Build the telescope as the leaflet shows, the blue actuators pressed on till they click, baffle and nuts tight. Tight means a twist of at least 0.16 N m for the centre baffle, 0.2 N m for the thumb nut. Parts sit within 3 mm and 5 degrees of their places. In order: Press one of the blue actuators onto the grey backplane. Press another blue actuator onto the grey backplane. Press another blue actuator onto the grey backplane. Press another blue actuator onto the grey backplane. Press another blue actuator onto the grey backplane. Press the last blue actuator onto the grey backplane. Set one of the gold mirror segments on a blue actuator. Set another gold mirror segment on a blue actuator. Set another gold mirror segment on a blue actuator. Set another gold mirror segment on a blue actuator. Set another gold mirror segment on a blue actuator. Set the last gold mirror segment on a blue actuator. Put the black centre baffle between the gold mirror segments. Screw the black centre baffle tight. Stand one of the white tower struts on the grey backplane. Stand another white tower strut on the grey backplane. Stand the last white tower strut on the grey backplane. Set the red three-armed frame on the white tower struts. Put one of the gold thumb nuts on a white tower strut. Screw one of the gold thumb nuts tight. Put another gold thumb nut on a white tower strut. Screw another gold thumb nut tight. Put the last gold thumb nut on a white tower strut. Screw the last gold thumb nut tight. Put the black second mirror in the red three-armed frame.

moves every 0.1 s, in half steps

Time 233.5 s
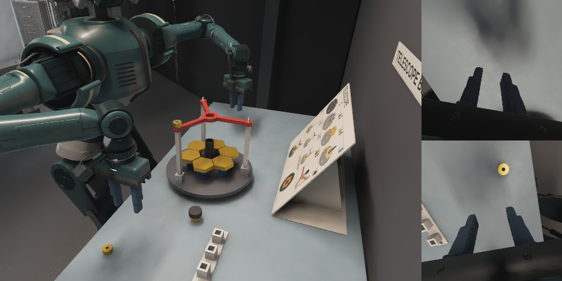C529 R454617378500600500406500535044e385555349 L529619525500600500565500424028e497551591

R441574466500422500500
R445562472499432502500
R456548482499446502500
R474526490500468500500e472508518
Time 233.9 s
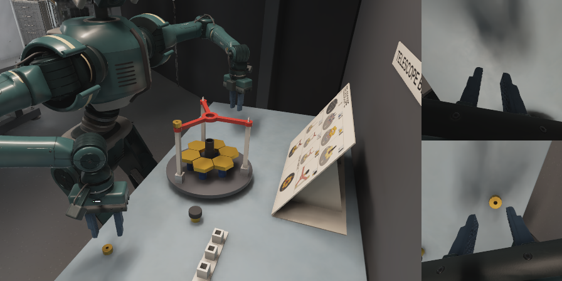C529 R443630372500600500401500487044e372558355 L529619525500600500565500424028e497551591

R491508496e490506508
Re499502502
hold
hold
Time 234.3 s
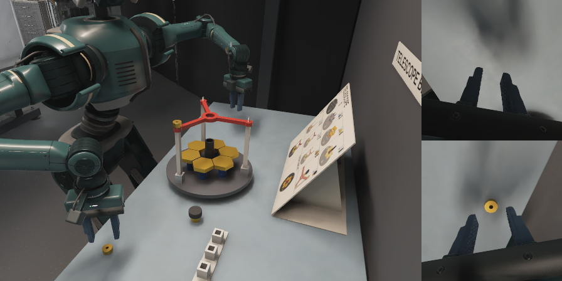C529 R442631372500600500402500482044e370559356 L529619525500600500565500424028e497551591

R501520498
R502540496
R500548496499498502500e528482482
R499542497e525480483
